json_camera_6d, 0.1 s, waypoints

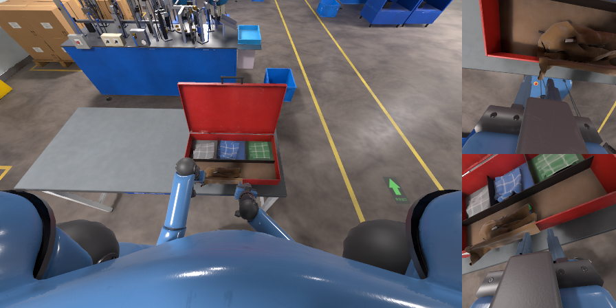R 67 164 805, -1 -21 98, 97 23 6, 34. L -166 142 798, 3 41 91, 100 6 -6, 31. Base. Head 0 58. Camera 1671, 0 -53 -85
{"right": {"position": [0.067, 0.164, 0.805], "rotation": [0.233, -0.951, -0.204, 0.972, 0.226, 0.057], "gripper": 0.034}, "left": {"position": [-0.166, 0.142, 0.798], "rotation": [0.077, -0.910, 0.408, 0.997, 0.059, -0.057], "gripper": 0.031}, "base": [0.000, 0.000, 0.000], "head": [-0.001, 1.013]}

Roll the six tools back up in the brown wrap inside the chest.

{"right": {"position": [0.065, 0.174, 0.811], "rotation": [0.185, -0.939, -0.289, 0.983, 0.174, 0.064], "gripper": 0.034}, "left": {"position": [-0.162, 0.149, 0.800], "rotation": [0.192, -0.895, 0.403, 0.981, 0.168, -0.094], "gripper": 0.034}, "base": [0.000, 0.000, 0.000], "head": [0.000, 1.013]}
